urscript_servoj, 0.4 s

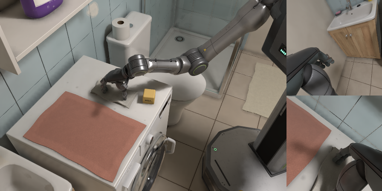R joints 41 9 75 -19 -91 49, 794 -313 25, 2 -1 -100, 70 -72 2, 90, tips 19 1 148, 28 109 149, 8 109 149, -12 48 78, -26 46 71. L joints 31 49 98 46 -88 14, 688 497 165, 0 0 -100, -100 0 0, 114, tips 18 13 147, 25 -124 148, 5 -124 149, -15 -125 145, -33 -123 122. Torso joints 761. Camera 957 555 992, -22 -63 -75, -95 33 1
servoj([0.7218, 0.1567, 1.3145, -0.3259, -1.5844, 0.8613]) # right
rq_move(53) # right
set_thumb([0.019, 0.001, 0.148]) # right
set_index([0.028, 0.109, 0.149]) # right
set_middle([0.008, 0.109, 0.149]) # right
set_ring([-0.012, 0.048, 0.078]) # right
set_little([-0.026, 0.046, 0.071]) # right
servoj([0.5362, 0.8637, 1.7064, 0.7949, -1.5356, 0.2499]) # left
rq_move(0) # left
set_thumb([0.018, 0.013, 0.147]) # left
set_index([0.025, -0.124, 0.148]) # left
set_middle([0.005, -0.124, 0.149]) # left
set_ring([-0.015, -0.125, 0.145]) # left
set_little([-0.033, -0.123, 0.122]) # left
set_torso([0.761])

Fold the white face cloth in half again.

servoj([0.6243, 0.2435, 1.4669, -0.0872, -1.5059, 0.5607]) # right
rq_move(55) # right
set_thumb([0.018, 0.002, 0.148]) # right
set_index([0.029, 0.110, 0.149]) # right
set_middle([0.008, 0.110, 0.149]) # right
set_little([-0.025, 0.046, 0.071]) # right
